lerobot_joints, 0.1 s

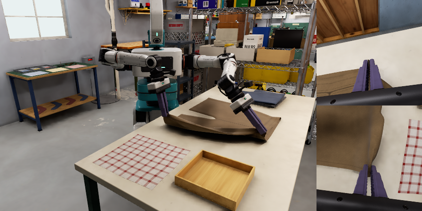R joints 106 9 -101 71 -73 74 5, 548 32 81, 13 20 -97, 82 -57 0, 9. L joints 100 33 -112 58 -119 69 83, 719 440 63, 46 53 -71, 75 -66 0, 5. Torso joints 230. Base. Camera 1581 -18 499, -94 1 -34, 2 100 -2
{"right_j1.pos": 106.3, "right_j2.pos": 8.8, "right_j3.pos": -100.7, "right_j4.pos": 70.8, "right_j5.pos": -73.1, "right_j6.pos": 74.3, "right_j7.pos": 4.9, "right_grip.pos": 7, "left_j1.pos": 99.7, "left_j2.pos": 33.4, "left_j3.pos": -112.1, "left_j4.pos": 58.1, "left_j5.pos": -119.2, "left_j6.pos": 69.5, "left_j7.pos": 82.8, "left_grip.pos": 4, "t1.pos": 229.9, "forward.pos": 0.0, "left.pos": 0.0, "turn_left.pos": 0.0}

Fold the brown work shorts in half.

{"right_j1.pos": 108.6, "right_j2.pos": 7.3, "right_j3.pos": -99.4, "right_j4.pos": 70.6, "right_j5.pos": -71.8, "right_j6.pos": 76.7, "right_j7.pos": 6.5, "right_grip.pos": 0, "left_j1.pos": 102.1, "left_j2.pos": 36.6, "left_j3.pos": -111.9, "left_j4.pos": 62.7, "left_j5.pos": -119.4, "left_j6.pos": 70.9, "left_j7.pos": 82.2, "left_grip.pos": 0, "t1.pos": 229.9, "forward.pos": 0.1, "left.pos": 0.0, "turn_left.pos": 0.0}
